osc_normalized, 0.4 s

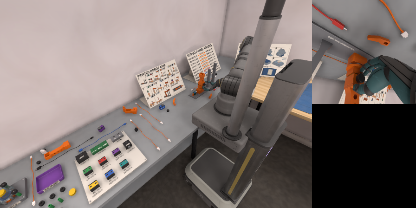R 392 -251 94, 100 0 1, 1 49 -87, 34, tips 13 16 104, 21 63 106, 6 63 105. Base. Camera -232 697 785, 65 -43 -62, -62 -78 -11

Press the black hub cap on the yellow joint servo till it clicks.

[-0.143, -0.006, 0.005, 0.000, 0.000, 0.000, 0.14, 0.000, 0.000, 0.000, 0.000, 0.000, 0.000, 0.000, 0.000, 0.000, 0.000, 0.000, 0.000]
